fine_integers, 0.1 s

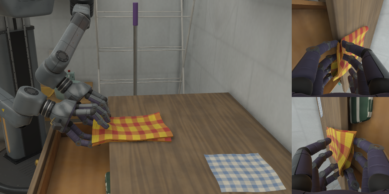R 765 -209 799, 71 56 -43, -34 -26 -90, 51, tips 22 -35 176, 22 35 176, -22 35 176, -22 -35 175. L 702 -127 795, 61 43 -67, 55 38 74, 4, tips 22 8 174, 22 -15 176, -22 -12 175, -22 12 173. Camera 1467 -866 1314, -57 73 -38, 79 62 1
76501,-20912,79858,-18509,9070,-5668,5135,2199,-3509,17571,2211,3546,17593,-2211,3528,17589,-2211,-3534,17543,70189,-12699,79528,11929,22799,10159,378,2239,830,17446,2211,-1468,17552,-2211,-1174,17479,-2211,1232,17322

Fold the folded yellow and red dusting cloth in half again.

76606,-20902,79542,-18524,8846,-5630,5093,2199,-3486,17568,2211,3546,17647,-2211,3509,17541,-2211,-3502,17533,70165,-12728,79422,11906,22822,10109,22,2236,-2298,15470,2211,3244,14423,-2211,3252,14453,-2211,-2863,14698
